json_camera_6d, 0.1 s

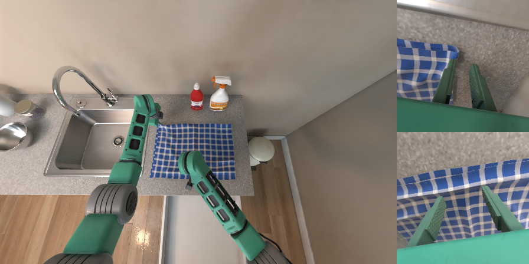R -25 198 747, 0 36 93, -100 8 -3, 68. L -229 -66 853, 0 21 98, 11 -97 20, 26. Base. Head 0 69. Camera 975, 0 -36 -93
{"right": {"position": [-0.025, 0.198, 0.747], "rotation": [0.083, 0.930, -0.359, -0.997, 0.077, -0.031], "gripper": 0.068}, "left": {"position": [-0.229, -0.066, 0.853], "rotation": [-0.994, -0.103, 0.026, 0.106, -0.973, 0.205], "gripper": 0.026}, "base": [0.000, 0.000, 0.000], "head": [-0.002, 1.201]}

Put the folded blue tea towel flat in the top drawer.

{"right": {"position": [-0.025, 0.197, 0.747], "rotation": [0.083, 0.930, -0.359, -0.997, 0.077, -0.030], "gripper": 0.068}, "left": {"position": [-0.229, -0.066, 0.853], "rotation": [-0.995, -0.101, 0.026, 0.104, -0.973, 0.205], "gripper": 0.026}, "base": [0.000, 0.000, 0.000], "head": [-0.002, 1.200]}
